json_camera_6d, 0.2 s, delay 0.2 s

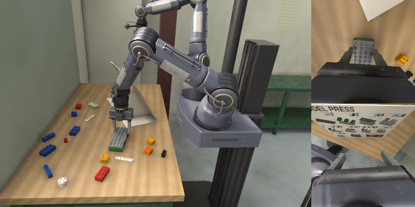R -88 -314 1291, -5 90 43, -53 -39 75, 110. L -171 135 1090, -5 90 43, 99 9 -7, 63. Base. Camera 1439, 4 -90 -43
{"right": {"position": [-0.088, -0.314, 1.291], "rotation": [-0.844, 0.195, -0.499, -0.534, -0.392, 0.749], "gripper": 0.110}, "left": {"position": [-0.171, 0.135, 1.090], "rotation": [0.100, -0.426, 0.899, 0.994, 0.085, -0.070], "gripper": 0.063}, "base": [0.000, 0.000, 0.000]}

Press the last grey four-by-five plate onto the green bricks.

{"right": {"position": [-0.089, -0.314, 1.291], "rotation": [-0.844, 0.196, -0.499, -0.534, -0.392, 0.749], "gripper": 0.110}, "left": {"position": [-0.171, 0.151, 1.098], "rotation": [0.100, -0.426, 0.899, 0.994, 0.082, -0.071], "gripper": 0.053}, "base": [0.000, 0.000, -0.001]}
